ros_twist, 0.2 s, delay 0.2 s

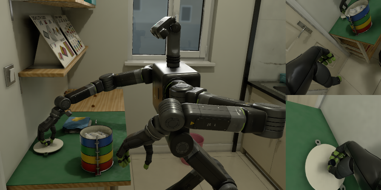R 640 -111 38, 0 0 -100, 80 60 0, 15, tips 15 32 124, 21 62 125, 3 61 125, -13 56 121, -28 58 110. L 227 435 245, 1 -1 -100, -87 50 -1, 50, tips 15 -15 125, 21 -79 126, 4 -80 125, -13 -79 122, -27 -82 109. Base. Camera 313 1115 700, -14 -94 -31, -99 13 3

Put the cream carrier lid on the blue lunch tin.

right_twist: {linear: {x: -0.045, y: 0.012, z: 0.052}, angular: {x: 0.00, y: 0.00, z: 0.00}}
right_gripper: {position: 0.000}
right_thumb: {thumb_x: 0.000, thumb_y: 0.011, thumb_z: -0.008}
right_index: {index_x: 0.000, index_y: -0.007, index_z: -0.002}
right_middle: {middle_x: 0.000, middle_y: 0.000, middle_z: 0.000}
right_ring: {ring_x: 0.000, ring_y: 0.000, ring_z: 0.000}
right_little: {little_x: 0.000, little_y: 0.000, little_z: 0.000}
left_twist: {linear: {x: 0.000, y: 0.000, z: 0.000}, angular: {x: 0.00, y: 0.00, z: 0.00}}
left_gripper: {position: 0.050}
left_thumb: {thumb_x: 0.000, thumb_y: 0.000, thumb_z: 0.000}
left_index: {index_x: 0.000, index_y: 0.000, index_z: 0.000}
left_middle: {middle_x: 0.000, middle_y: 0.000, middle_z: 0.000}
left_ring: {ring_x: 0.000, ring_y: 0.000, ring_z: 0.000}
left_little: {little_x: 0.000, little_y: 0.000, little_z: 0.000}
cmd_vel: {linear: {x: 0.000, y: 0.000}, angular: {z: 0.00}}
